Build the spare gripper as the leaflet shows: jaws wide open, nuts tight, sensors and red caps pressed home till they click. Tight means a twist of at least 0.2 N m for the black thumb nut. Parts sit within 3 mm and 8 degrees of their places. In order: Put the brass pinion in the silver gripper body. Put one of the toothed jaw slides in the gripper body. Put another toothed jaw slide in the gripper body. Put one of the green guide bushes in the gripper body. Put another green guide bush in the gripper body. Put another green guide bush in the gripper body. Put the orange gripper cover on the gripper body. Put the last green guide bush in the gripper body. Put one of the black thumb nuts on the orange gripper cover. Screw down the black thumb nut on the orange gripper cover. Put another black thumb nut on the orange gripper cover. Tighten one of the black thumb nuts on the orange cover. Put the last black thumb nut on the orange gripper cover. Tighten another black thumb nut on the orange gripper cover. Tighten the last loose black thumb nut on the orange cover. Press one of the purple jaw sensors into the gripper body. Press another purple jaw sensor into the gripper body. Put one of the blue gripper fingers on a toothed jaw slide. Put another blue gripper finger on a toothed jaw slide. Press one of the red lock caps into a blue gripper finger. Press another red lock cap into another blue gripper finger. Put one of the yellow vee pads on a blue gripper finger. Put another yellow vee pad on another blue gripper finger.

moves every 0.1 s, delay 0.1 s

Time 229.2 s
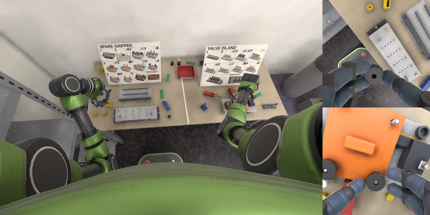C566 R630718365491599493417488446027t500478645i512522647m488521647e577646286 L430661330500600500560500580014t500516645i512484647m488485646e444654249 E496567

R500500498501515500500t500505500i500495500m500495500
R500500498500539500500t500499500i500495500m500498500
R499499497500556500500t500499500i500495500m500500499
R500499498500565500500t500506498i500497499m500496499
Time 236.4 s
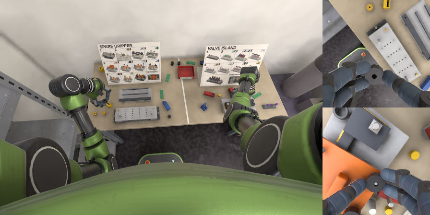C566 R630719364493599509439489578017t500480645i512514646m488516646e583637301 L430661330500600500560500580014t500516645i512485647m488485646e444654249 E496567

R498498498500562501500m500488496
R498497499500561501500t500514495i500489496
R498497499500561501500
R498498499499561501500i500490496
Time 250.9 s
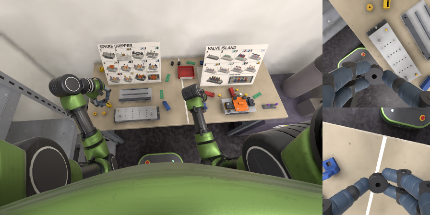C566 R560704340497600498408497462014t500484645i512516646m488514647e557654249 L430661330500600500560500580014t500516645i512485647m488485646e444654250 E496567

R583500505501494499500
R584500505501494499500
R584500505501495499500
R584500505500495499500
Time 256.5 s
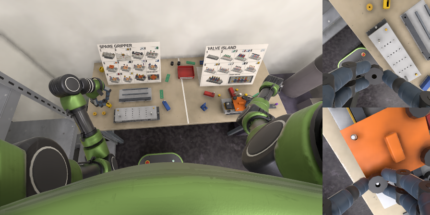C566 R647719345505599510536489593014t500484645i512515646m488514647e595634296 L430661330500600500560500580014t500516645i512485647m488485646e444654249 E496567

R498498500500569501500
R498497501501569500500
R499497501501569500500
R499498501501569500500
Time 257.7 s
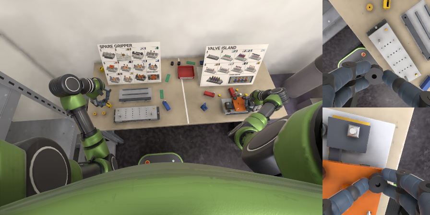C566 R648719346502599489526489404014t500483645i512515646m488514647e587645280 L430661330500600500560500580014t500516645i512485647m488485646e444654249 E496567

R500498498501564499500t500512496i500490496m500488496
R500498498500547499500t500505499i500496499m500496499
R500498499500524499500t500499500i500501500m500501500
R498497499500490499500t500498500i500502500m500502500
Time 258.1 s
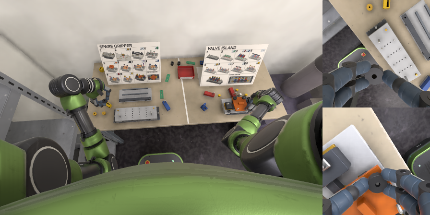C566 R648719346494599491453489413015t500483645i512515646m488514647e581648276 L430661330500600500560500580014t500516645i512485647m488485646e444654249 E496567

R498497498499462500500t500497499i500503499m500503499
R497498499499443500500t500496499i500504499m500504499
R498499499500434500500t500496500i500505500m500507499
R498499500501431500500t500496500m500505500
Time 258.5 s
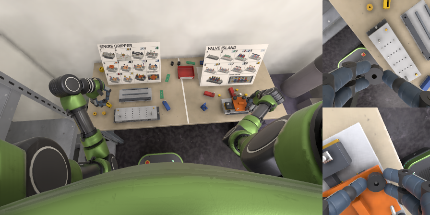C566 R648718346498599488481488403022t500479645i512518646m488518647e583647277 L430661330500600500560500580014t500516645i512485647m488485646e444654249 E496567

R498499500501431501500t500498500m500503500
R498498499501431501500t500500501
R497499498500431501500
R498499498500431501500
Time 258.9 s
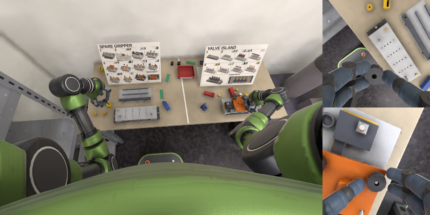C566 R647719346507599491559488420029t500476645i512522646m488522646e590643282 L430661330500600500560500580014t500516645i512485647m488485646e444654249 E496567

R498499498500431501500t500501500
R499498498500431501500
R499498497499431501500
R499498497499431500500
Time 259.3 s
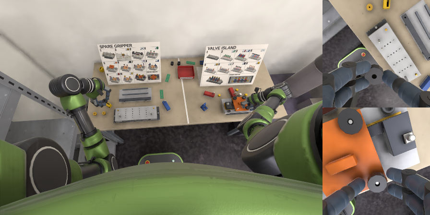C566 R647719346511599500599489491028t500477646i512522646m488522646e596637289 L430661330500600500560500580014t500516645i512485647m488485646e444654249 E496567

R499498497499432500500
R499498498499448500500
R498498499499470500500
hold
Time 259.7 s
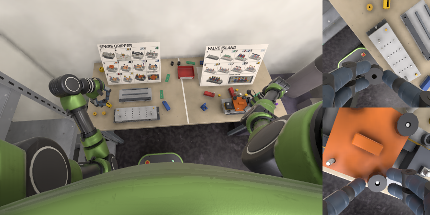C566 R647718345508599508573489567028t500477646i512522646m488522646e598633295 L430661330500600500560500580014t500516645i512485647m488485646e444654249 E496567

hold
hold
R500499499500477500500
R500499498500454500500
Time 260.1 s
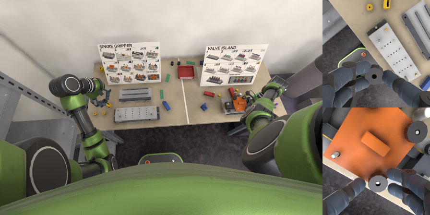C566 R647718345508599507570489571028t500477646i512522646m488522646e598633295 L430661330500600500560500580014t500516645i512485647m488485646e444654249 E496567

R500499498500437500500
R500499498500432500500
R500498498500431500500
R500498498499431499500
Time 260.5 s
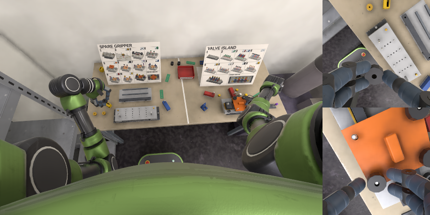C566 R648719346501599511514489598028t500477646i512522646m488522646e594635295 L430661330500600500560500580014t500516645i512485647m488485646e444654249 E496567

R501499498499431499500
R500499499500431499500
R500499500500431499500
R500499500500431499500
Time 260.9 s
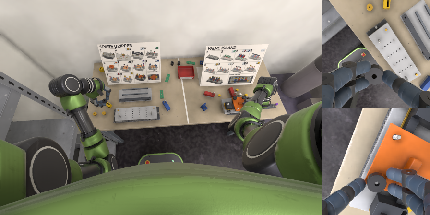C566 R648718346491599507428488569028t500477646i512522646m488522646e585642288 L430661330500600500560500580014t500516645i512485647m488485646e444654249 E496567

R500499500500431499500
R500499500501431499500
R500499500501432499500
R500499501501436499500t500504500i500497500m500497500
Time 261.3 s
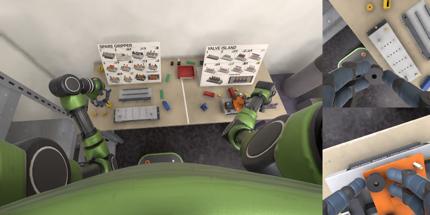C566 R648718346488599499401488503028t500477646i512522646m488522646e581646282 L430661330500600500560500580014t500516645i512485647m488485646e444654249 E496567

R500499500501457499500t500506500i500496500m500495500
R500499500502484499500i500496500
R499501498501515500500i500496500m500495500
R499500497501539501500t500500499i500496500m500495500
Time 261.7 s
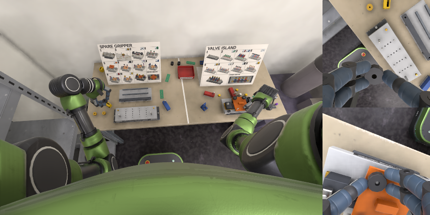C566 R648718346491599494414490449021t500481646i512519646m488519646e580648278 L430661330500600500560500580014t500516645i512485647m488485646e444654250 E496567

R499500497500556501500i500496500m500499500
R499499497500565500500i500496500m500501500
R500499498499568499500i500501500m500499500
R500498498499569499500t500508498i500497499m500494499
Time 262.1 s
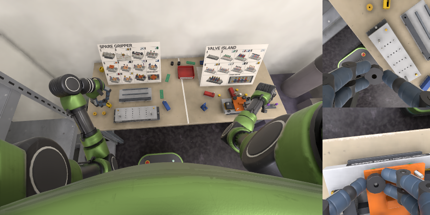C566 R648719346488599502402488514020t500479646i512515647m488517647e582645283 L430661330500600500560500580014t500516645i512485647m488485646e444654249 E496567

R499498498499569499500t500514495i500492497m500489496
R499498498499569500500t500518493i500488495m500486494
R499498498499569500500m500485494
R498498498500569500500m500485494
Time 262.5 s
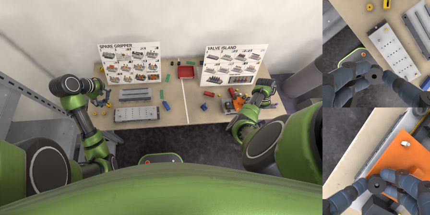C566 R648719345493599509436489576016t500482645i512513646m488516647e586641289 L430661330500600500560500580014t500516645i512485647m488485646e444654249 E496567

R498497498500569500500
R498497499500569500500
R498497499500569501500
R498497499500569501500
